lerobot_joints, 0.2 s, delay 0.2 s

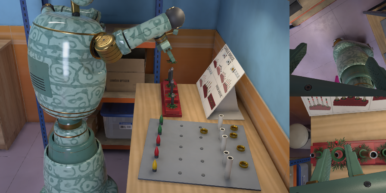R joints -48 144 54 113 105 -91 -40, 538 -238 221, 38 -31 -87, -62 -79 1, 26. L joints 105 64 -94 129 126 -108 99, 399 262 183, 0 0 -100, 0 -100 0, 110. Torso joints 270. Base. Camera -768 -1257 849, 65 60 -47, 69 -72 1
{"right_j1.pos": -48.4, "right_j2.pos": 144.3, "right_j3.pos": 53.7, "right_j4.pos": 113.3, "right_j5.pos": 105.4, "right_j6.pos": -90.7, "right_j7.pos": -39.8, "right_grip.pos": 23, "left_j1.pos": 104.5, "left_j2.pos": 63.9, "left_j3.pos": -94.0, "left_j4.pos": 128.5, "left_j5.pos": 125.6, "left_j6.pos": -107.6, "left_j7.pos": 99.0, "left_grip.pos": 100, "t1.pos": 269.9, "forward.pos": 0.0, "left.pos": 0.0, "turn_left.pos": 0.0}

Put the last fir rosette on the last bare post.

{"right_j1.pos": -53.6, "right_j2.pos": 145.7, "right_j3.pos": 54.0, "right_j4.pos": 112.4, "right_j5.pos": 99.4, "right_j6.pos": -88.7, "right_j7.pos": -37.7, "right_grip.pos": 18, "left_j1.pos": 104.7, "left_j2.pos": 63.9, "left_j3.pos": -93.9, "left_j4.pos": 128.6, "left_j5.pos": 125.8, "left_j6.pos": -107.8, "left_j7.pos": 99.1, "left_grip.pos": 100, "t1.pos": 268.8, "forward.pos": 0.0, "left.pos": 0.0, "turn_left.pos": 0.0}
